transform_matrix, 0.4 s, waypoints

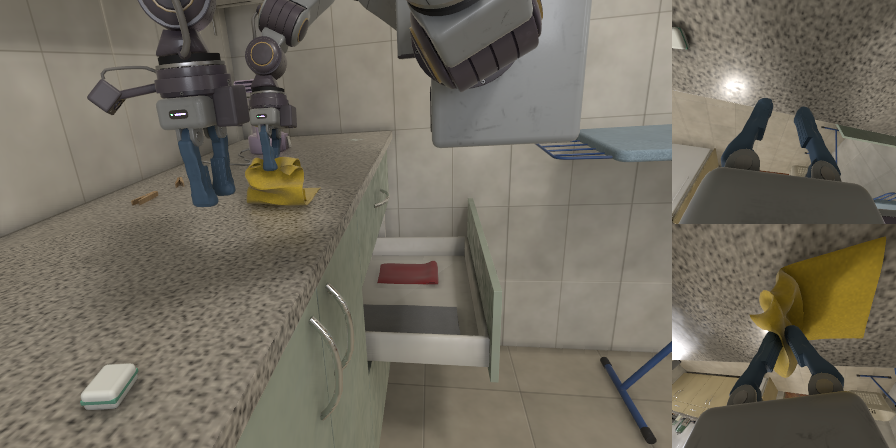R 356 -47 973, 0 24 -97, 2 -97 -24, 3. L 297 269 1015, 0 0 -100, 0 -100 0, 25. Base. Camera 72 664 1115, 23 -92 -33, -97 -21 -9
right matrix: 1.000 0.022 -0.004 0.356 0.022 -0.970 0.242 -0.047 0.002 -0.242 -0.970 0.973; gripper: 0.003
left matrix: 1.000 0.004 0.001 0.297 0.004 -1.000 -0.001 0.269 0.001 0.001 -1.000 1.015; gripper: 0.025
base: 0.000 0.000 0.000

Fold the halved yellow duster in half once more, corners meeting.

right matrix: 1.000 0.021 -0.007 0.356 0.022 -0.911 0.411 -0.103 0.002 -0.411 -0.912 0.935; gripper: 0.000
left matrix: 1.000 0.004 0.001 0.297 0.004 -1.000 0.001 0.269 0.001 -0.001 -1.000 1.015
